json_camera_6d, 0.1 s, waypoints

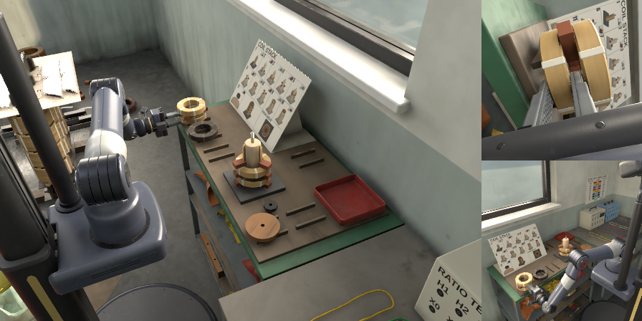R -244 -180 1591, 92 -27 28, -4 -79 -61, 24. Base. Camera 881, -4 -78 -62
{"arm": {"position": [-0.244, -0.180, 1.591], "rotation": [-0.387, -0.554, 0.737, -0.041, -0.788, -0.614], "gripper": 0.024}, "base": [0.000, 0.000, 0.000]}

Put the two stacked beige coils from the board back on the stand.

{"arm": {"position": [-0.244, -0.180, 1.591], "rotation": [-0.384, -0.556, 0.737, -0.040, -0.788, -0.615], "gripper": 0.011}, "base": [0.000, 0.000, 0.000]}
